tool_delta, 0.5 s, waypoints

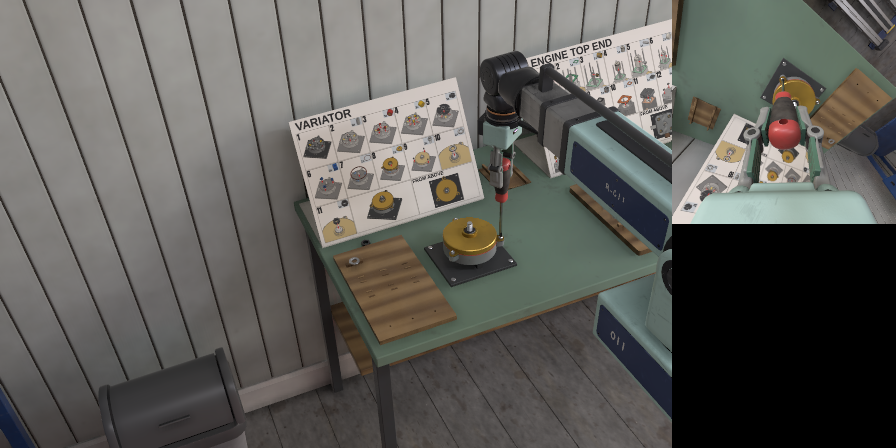R 241 902 1267, 0 100 0, -59 0 -81, 31. Base. Camera 1120, -7 62 78, 99 11 0

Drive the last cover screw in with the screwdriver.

R498497504500500600491 B500500500
